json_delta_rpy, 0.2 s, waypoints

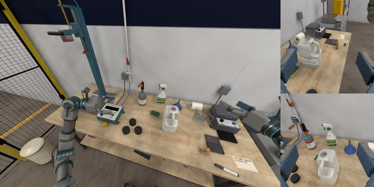R 411 -366 1424, 95 26 -17, 23 -96 -17, 96. L 434 185 1344, 13 -99 -9, -99 -12 -4, 96. Base. Camera 81 6 1720, 77 6 -63, 8 -100 0

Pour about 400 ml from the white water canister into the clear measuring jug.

{"right": {"position": {"x": 12.1, "y": 6.1, "z": -18.5}, "rotation": {"roll": -2.0, "pitch": 1.0, "yaw": 5.5}, "grip": 0.58}, "left": {"position": {"x": 1.1, "y": -0.4, "z": -0.4}}, "base": {"forward": -0.2, "left": -0.1, "turn_left": 0.0}}
